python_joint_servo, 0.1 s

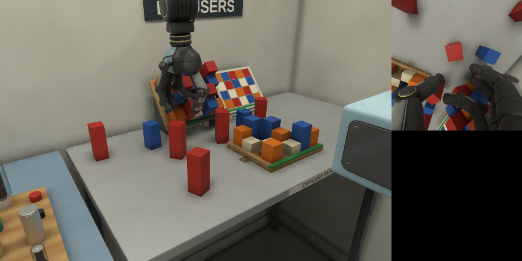R joints -25 44 -22 102 21 36 -33, 737 85 1011, 4 -5 -100, 91 42 2, 57, tips 0 -41 176, 30 37 178, 0 39 178, -30 -17 149. Torso joints 654. Base. Camera 22 512 1286, 77 -50 -40, -55 -83 -2
arm.servo_j([-0.429, 0.773, -0.380, 1.780, 0.358, 0.620, -0.569])
arm.gripper.move(0.057)
arm.move_thumb(0.000, -0.041, 0.176)
arm.move_index(0.030, 0.037, 0.178)
arm.move_middle(0.000, 0.039, 0.178)
arm.move_ring(-0.030, -0.017, 0.149)
torso.move(0.654)
base.move(0.000, 0.000, 0.000)

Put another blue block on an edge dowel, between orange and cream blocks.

arm.servo_j([-0.498, 0.839, -0.429, 1.656, 0.387, 0.701, -0.375])
arm.gripper.move(0.056)
arm.move_thumb(0.000, -0.042, 0.175)
arm.move_index(0.030, 0.036, 0.178)
arm.move_ring(-0.030, -0.018, 0.149)
